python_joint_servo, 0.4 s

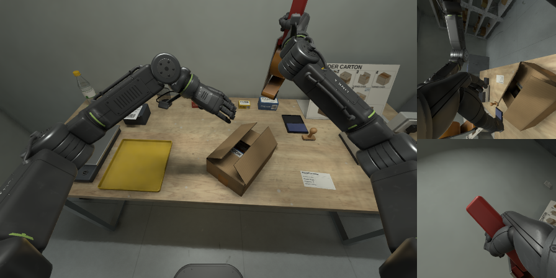R joints 69 38 -53 89 -15 -50 152, 735 -221 1409, 89 45 8, 42 -87 24, 0, tips 10 45 91, 18 31 74, 3 28 69, -7 21 68, -17 33 84. L joints 72 26 -60 91 101 -69 -83, 531 -31 1200, 43 -37 -82, 62 78 -3, 72, tips 13 3 104, 18 -81 105, 3 -82 105, -11 -82 103, -23 -83 89. Torso joints 870. Base. Head 0 49. Camera 135 0 1537, 66 0 -75, 0 -100 0
right.servo_j([1.209, 0.663, -0.916, 1.562, -0.265, -0.878, 2.649])
right.gripper.move(0.000)
right.move_thumb(0.010, 0.045, 0.091)
right.move_index(0.018, 0.031, 0.074)
right.move_middle(0.003, 0.028, 0.069)
right.move_ring(-0.007, 0.021, 0.068)
right.move_little(-0.017, 0.033, 0.084)
left.servo_j([1.252, 0.452, -1.044, 1.588, 1.758, -1.202, -1.441])
left.gripper.move(0.072)
left.move_thumb(0.013, 0.003, 0.104)
left.move_index(0.018, -0.081, 0.105)
left.move_middle(0.003, -0.082, 0.105)
left.move_ring(-0.011, -0.082, 0.103)
left.move_little(-0.023, -0.083, 0.089)
torso.move(0.870)
base.move(0.000, 0.000, 0.000)
head.move(0.000, 0.849)

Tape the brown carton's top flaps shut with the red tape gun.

right.servo_j([1.192, 0.664, -0.912, 1.566, -0.278, -0.875, 2.651])
right.move_thumb(0.008, 0.066, 0.072)
right.move_index(0.017, 0.026, 0.070)
right.move_middle(0.005, 0.023, 0.067)
right.move_ring(-0.007, 0.020, 0.067)
left.servo_j([1.237, 0.455, -1.048, 1.591, 1.751, -1.193, -1.450])
left.move_thumb(0.013, 0.002, 0.104)
left.move_middle(0.003, -0.081, 0.105)
left.move_ring(-0.011, -0.081, 0.102)
torso.move(0.840)
head.move(-0.002, 0.849)
